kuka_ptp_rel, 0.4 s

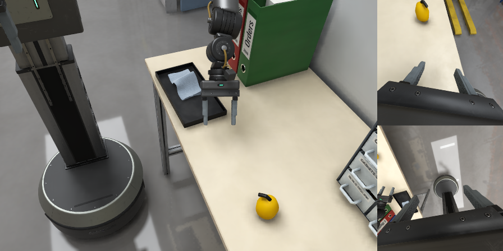R joints 150 -12 -136 77 -38 69 -172, 504 14 482, 0 0 -100, 0 -100 0, 110. L joints 26 89 -60 114 -15 -11 -98, 463 492 95, 64 -23 -74, -33 -94 0, 72. Torso joints 814. Camera 1011 196 769, -62 22 -75, 34 94 0

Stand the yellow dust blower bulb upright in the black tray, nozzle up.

R: PTP_REL {A1 0.16, A2 0.17, A3 0.18, A4 0.33, A5 -0.05, A6 -0.16, A7 0.10}
L: PTP_REL {A1 10.86, A2 -14.24, A3 5.91, A4 -11.15, A5 -18.88, A6 -10.19, A7 9.25}
L: GRIP(102.8)
